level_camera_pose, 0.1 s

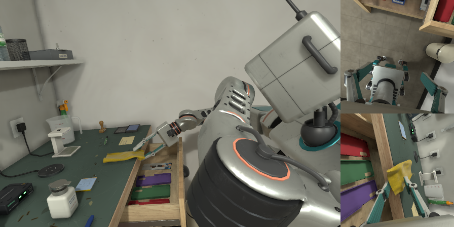R -175 403 902, -87 46 -18, -47 -88 2, 45. L 163 368 532, 5 100 0, 4 0 100, 144. Camera 1266, -2 25 97, 100 10 0
R456601476413546482453412502045 L541592383505600500504500600144

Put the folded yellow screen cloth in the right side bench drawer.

R457598476413546482453412502033
